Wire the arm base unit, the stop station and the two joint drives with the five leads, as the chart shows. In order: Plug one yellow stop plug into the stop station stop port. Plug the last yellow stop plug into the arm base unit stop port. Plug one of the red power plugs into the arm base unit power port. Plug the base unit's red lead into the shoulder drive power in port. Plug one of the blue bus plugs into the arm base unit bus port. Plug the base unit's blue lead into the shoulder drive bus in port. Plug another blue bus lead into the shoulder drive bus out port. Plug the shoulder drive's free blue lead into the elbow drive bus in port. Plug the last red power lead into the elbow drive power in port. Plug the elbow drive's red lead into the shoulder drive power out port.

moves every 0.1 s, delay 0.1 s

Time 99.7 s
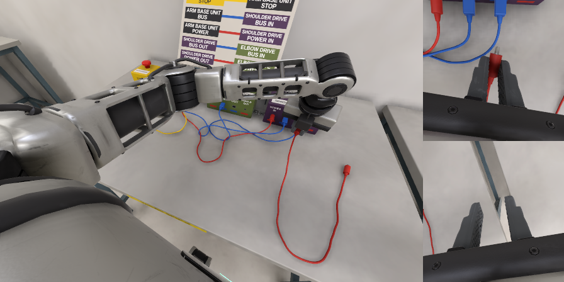C549 R628567265516594530587500451030e619527177 L562587339519594529584500446013e483546327 E530549

L452500524500496501500
L452500524500496500500
L452501524500496500500
L452500524500496500500
L452500524500496501500
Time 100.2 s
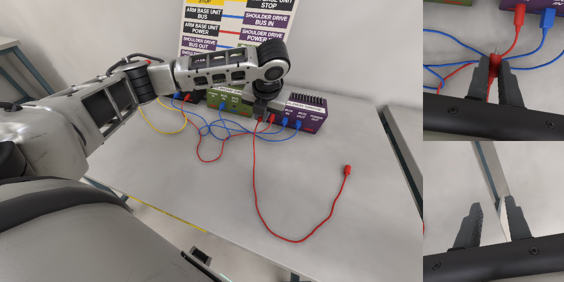C549 R628566265516594530587500451030e619527177 L537587352517594530587500451013e458547333 E530549

L452500524500496501500
L452501524500496500500
L452501524500496500500e457494493
L453503525500496500500e462492492
L457506527500496501500
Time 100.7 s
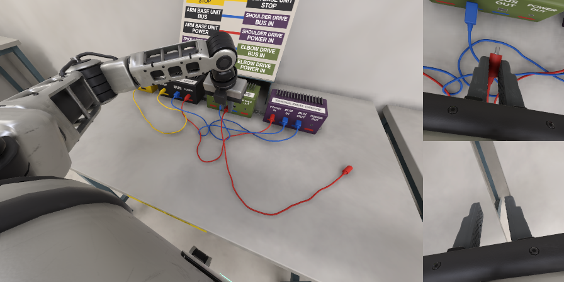C549 R628566265516594530587500451030e619527177 L511587364515594531591500458013e435546331 E530549

L466514527500497501500
L477519525500497500500
L489520520
L498518515500499500500
L502513509
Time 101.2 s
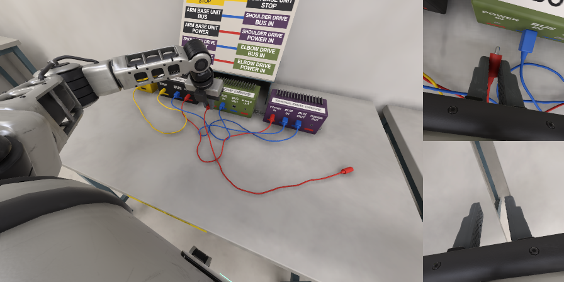C549 R628566265517594530587500451030e619527177 L498595377513594531593500462013e425546328 E530549

L502507505
L501503502
hold
hold
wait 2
L501499506
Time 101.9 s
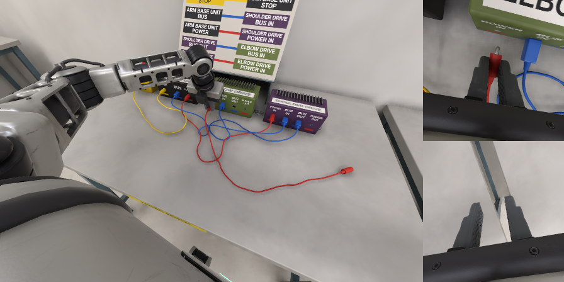C549 R628567265517594530587500451030e619527177 L498598379513594532593500463013e427547328 E530549

L501499512
L502499512
L502500509
L503499508
L504499509
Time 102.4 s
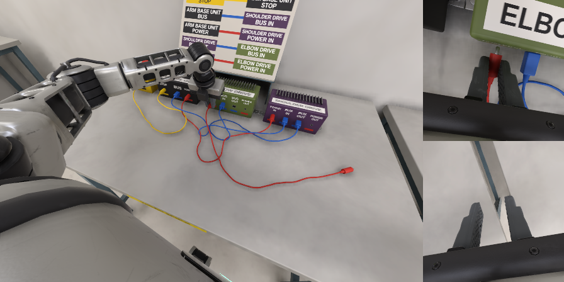C549 R628566265517594530587500451030e619527177 L499598383513594531593500462013e430547329 E530549

L505500512
L506500513
L505500512
hold
L502500505
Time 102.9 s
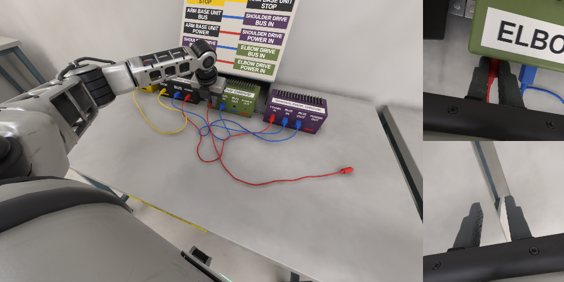C549 R628566265517594530587500451030e619527178 L500598386512595530593500463013e433548331 E530549

L501500501
L500500499
L500500498
hold
hold
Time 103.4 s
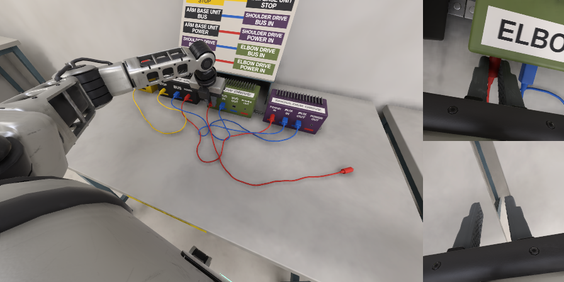C549 R628567265516594530587500451030e619527177 L500598385513594532593500463013e432548330 E530549

L500500498500500500500
hold
hold
L500500500500500500500
hold
hold
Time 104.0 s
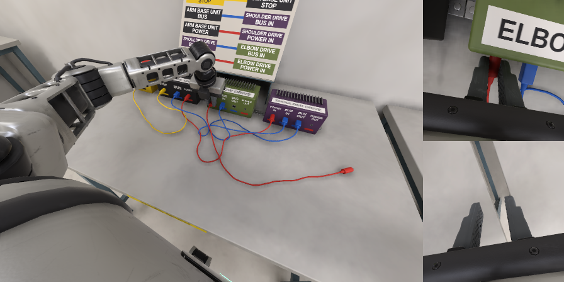C549 R628566265517594530587500451030e619527177 L500598385513594532593500463013e431548330 E530549

hold
L500500499500500500517
hold
hold
hold
L499496499
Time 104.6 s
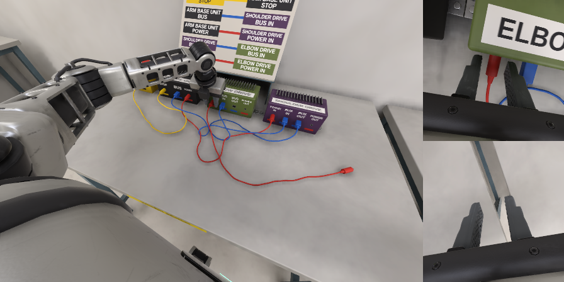C549 R628567265517594530587500451030e619527177 L500598385513594532593500463030e431548330 E530549

L497486494499500500500
L493475489
L486468484500502500500
L478467480500503500500
L471471478500504500500
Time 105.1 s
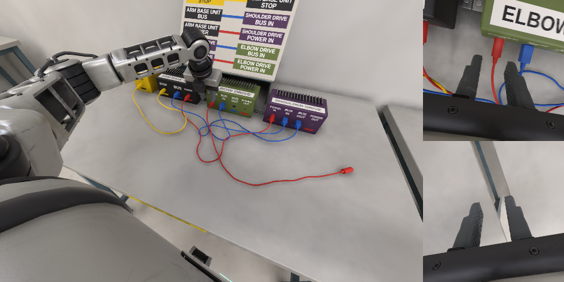C549 R628567265516594530587500451030e619527177 L496587380513594532592500461030e427545329 E530549

L467475477500504500500
L465479477499503500500
L463480477499503500500
L462481477499504501500
L464482478499504501500
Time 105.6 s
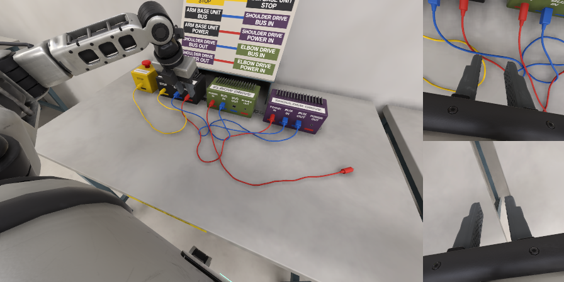C549 R628567265516594530587500451030e619527177 L478574367516594531590500456030e408538319 E530549

L468484480500503500500
L473487483500503500500
L480490488
L488493492499501500500
L495497496
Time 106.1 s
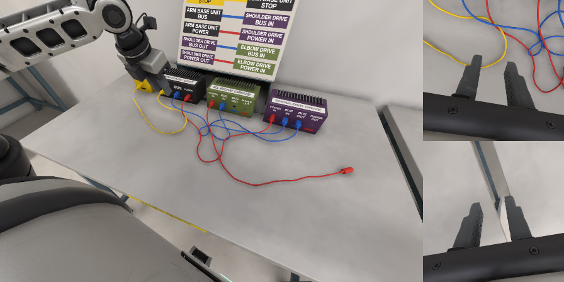C549 R628566265516594530587500451030e619527177 L464567359517594530587500451030e394531306 E530549

L498499499
hold
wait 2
R497502501501502502500
R492504504502504506500
R485508507504507511500
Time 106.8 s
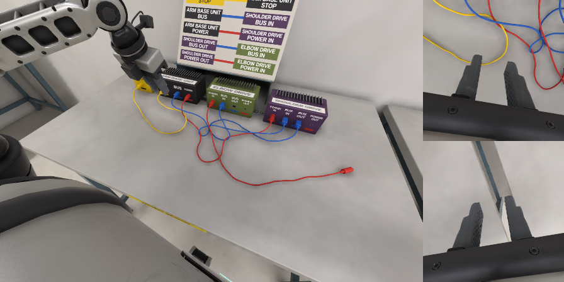C549 R627567265515594530586502449030e619527177 L463566358517594530587500451030e393530305 E530549

R478510511505511517500
R471511513505515523500
R466511516505519528500
R462510517504523532500
R460507518502527537500
